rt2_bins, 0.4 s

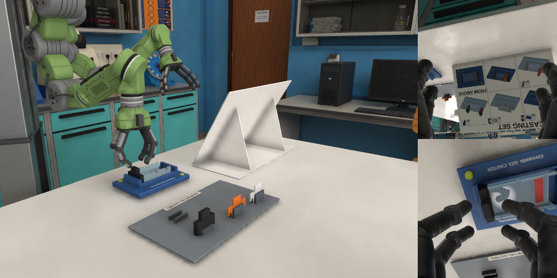R 248 -419 992, -1 -1 -100, 95 32 -2, 35, tips 19 -26 146, 18 25 146, -18 26 146, -18 -26 146. L 484 18 1129, 24 -48 -85, 93 35 6, 126, tips 18 74 147, 18 -74 147, -18 -74 147, -18 74 147. Base. Camera 179 -1302 1297, 30 91 -28, 95 -31 0

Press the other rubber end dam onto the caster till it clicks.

0 141 97 130 129 126 97 183 128 128 128 128 128 128 128 128 128 128 128 128 128 128 128 128 128 128 0 128 128 128 128 128 128 128 128 128 128 128 128 128 128 128
